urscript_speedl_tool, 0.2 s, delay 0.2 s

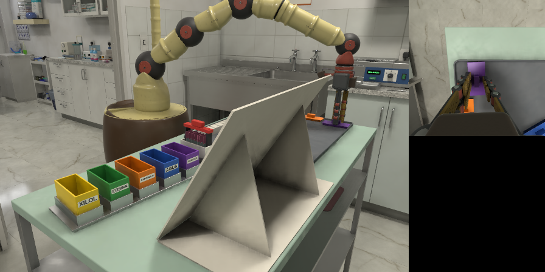R 521 321 1149, 0 100 0, -57 0 -82, 30. Base. Camera 1226, 0 32 95, 100 0 0

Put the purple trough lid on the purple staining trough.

speedl(in_tool([0.000, 0.000, 0.000, -0.02, -0.01, 0.00]), a=5)
rq_move(216)
set_base([0.000, 0.000, 0.00])
